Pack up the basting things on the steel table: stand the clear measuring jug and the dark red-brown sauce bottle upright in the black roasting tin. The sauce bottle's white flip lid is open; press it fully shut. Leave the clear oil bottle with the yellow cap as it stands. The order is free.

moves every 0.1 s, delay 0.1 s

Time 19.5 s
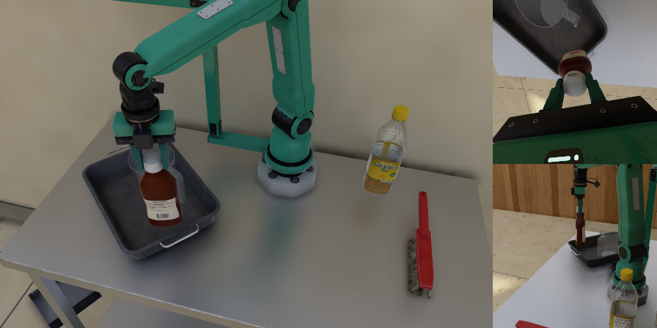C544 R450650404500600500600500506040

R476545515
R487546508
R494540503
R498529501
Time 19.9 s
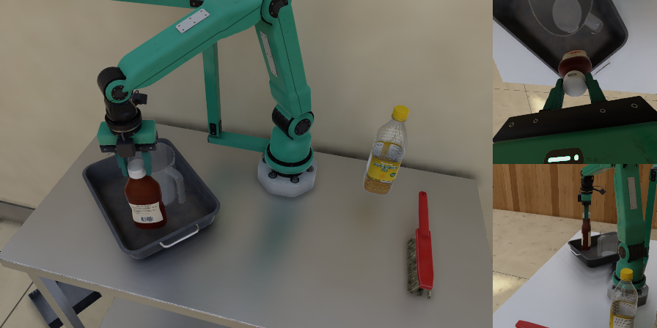C544 R440663410500600500600500506040

R500521500
hold
hold
R500501500
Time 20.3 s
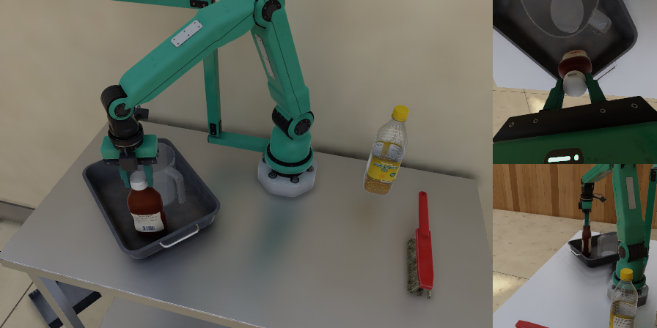C544 R440671410500600500600500506040

hold
hold
R500498500
hold
hold
hold
R500500500500500500523
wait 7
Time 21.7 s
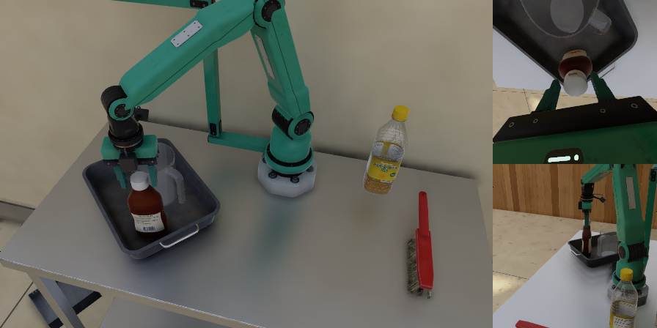C544 R440671410500600500600500506063

R500498500
R500492499
R500481499
R500466498
R501453499
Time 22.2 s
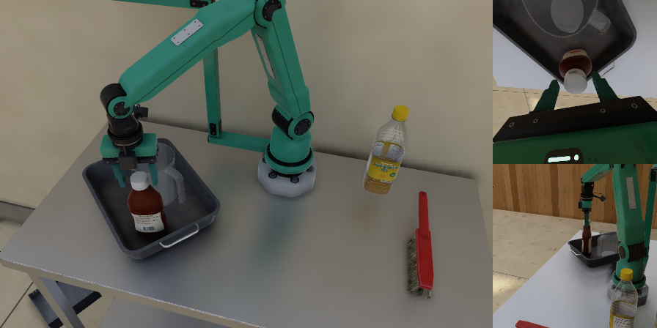C544 R440668410500600500600500506063

R502443499
R502444500
R501453500
R500467500
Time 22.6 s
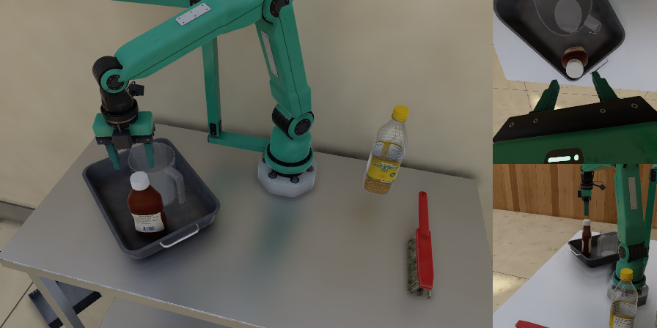C544 R440653409500600500600500506063

R500481500
hold
hold
hold
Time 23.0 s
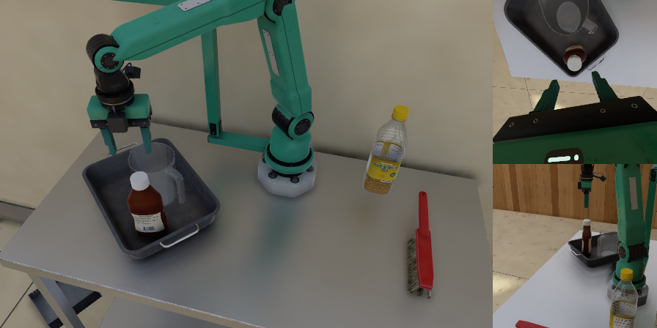C544 R440645409500600500600500506063

hold
hold
hold
hold
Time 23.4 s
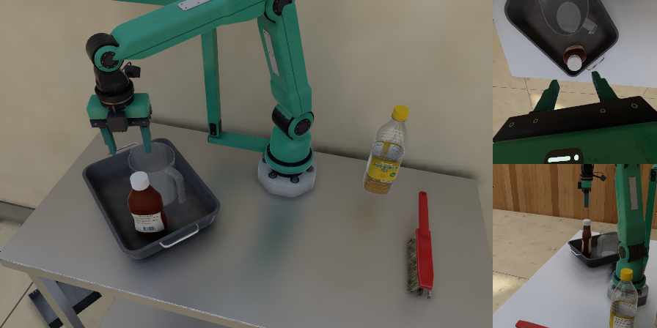C544 R440644409500600500600500506063

hold
hold
hold
hold
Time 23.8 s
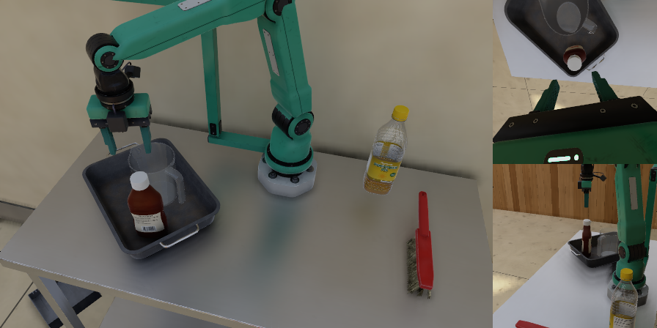C544 R440644409500600500600500506063

done
